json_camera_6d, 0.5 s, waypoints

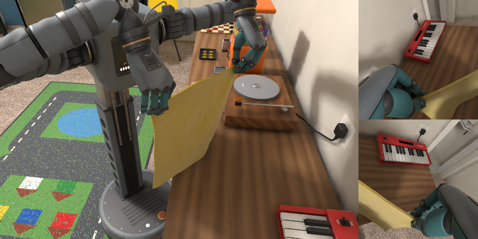R -49 -32 592, -9 69 72, 64 59 -49, 0, tips 13 41 125, 23 51 126, 4 52 126, -13 47 122, -28 49 109. L 166 -149 732, -29 77 57, -64 -60 49, 0, tips 15 -41 125, 23 -52 126, 4 -52 126, -12 -47 121, -27 -49 110. Camera 697, 1 -76 -65
{"right": {"position": [-0.049, -0.032, 0.592], "rotation": [0.762, -0.417, 0.495, 0.641, 0.594, -0.486], "gripper": 0.000, "thumb": [0.013, 0.041, 0.125], "index": [0.023, 0.051, 0.126], "middle": [0.004, 0.052, 0.126], "ring": [-0.013, 0.047, 0.122], "little": [-0.028, 0.049, 0.109]}, "left": {"position": [0.166, -0.149, 0.732], "rotation": [-0.715, 0.218, -0.664, -0.635, -0.599, 0.487], "gripper": 0.000, "thumb": [0.015, -0.041, 0.125], "index": [0.023, -0.052, 0.126], "middle": [0.004, -0.052, 0.126], "ring": [-0.012, -0.047, 0.121], "little": [-0.027, -0.049, 0.110]}}

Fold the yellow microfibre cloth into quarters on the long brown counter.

{"right": {"position": [-0.049, -0.031, 0.592], "rotation": [0.762, -0.414, 0.498, 0.641, 0.593, -0.487], "gripper": 0.000, "thumb": [0.018, 0.070, 0.112], "index": [0.019, 0.034, 0.119], "middle": [0.005, 0.043, 0.122], "ring": [-0.013, 0.047, 0.122], "little": [-0.028, 0.049, 0.109]}, "left": {"position": [0.167, -0.149, 0.734], "rotation": [-0.716, 0.218, -0.664, -0.635, -0.600, 0.487], "gripper": 0.000, "thumb": [0.019, -0.069, 0.112], "index": [0.019, -0.035, 0.119], "middle": [0.004, -0.043, 0.122], "ring": [-0.012, -0.047, 0.121], "little": [-0.027, -0.049, 0.110]}}
